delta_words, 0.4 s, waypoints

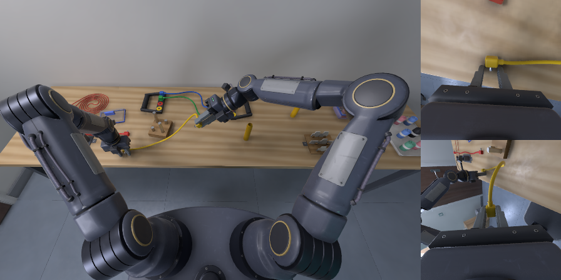R -38 528 426, -77 62 -15, 61 78 12, 21. L -429 770 421, 0 100 -1, 99 0 17, 30. Base. Camera 785, 0 84 55, 100 0 0

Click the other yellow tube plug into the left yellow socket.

R right 0 close 20 L left 1 close 30 B500500500
